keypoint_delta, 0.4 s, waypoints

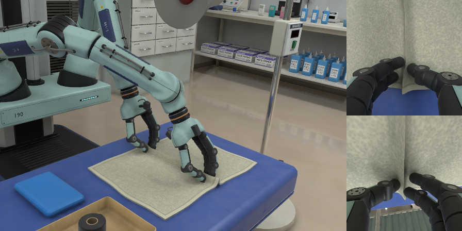R 133 541 941, 47 86 -19, 66 -20 73, 11, tips 0 -19 176, 15 18 179, -15 10 178. L -52 542 1109, 36 92 -14, -67 15 -73, 9, tips 0 16 176, 15 -8 179, -15 -22 178. Camera 569, 2 36 93, 100 -7 0

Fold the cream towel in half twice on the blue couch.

R500505500507498508493502493t500502500i500492499m500492499 L498505498506499509500499502t500501500i500503499m500508499
